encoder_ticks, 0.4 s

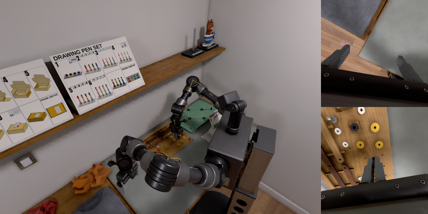R joints 111 18 -118 117 -62 8 114, 454 -137 111, 0 0 -100, -95 31 0, 4. L joints -22 138 21 109 -64 38 136, 446 449 310, 0 0 -100, 0 -100 0, 110. Torso joints 680. Base. Camera 7 826 1201, 42 -69 -59, -87 -49 -4
3306,2249,700,3378,1346,2138,3346,4,1797,3618,2283,3283,1318,2476,3594,110,680,0,0,2048

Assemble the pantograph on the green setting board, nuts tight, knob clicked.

3358,2396,660,3413,1326,2161,3226,0,1797,3618,2283,3284,1318,2476,3595,110,680,0,0,2048
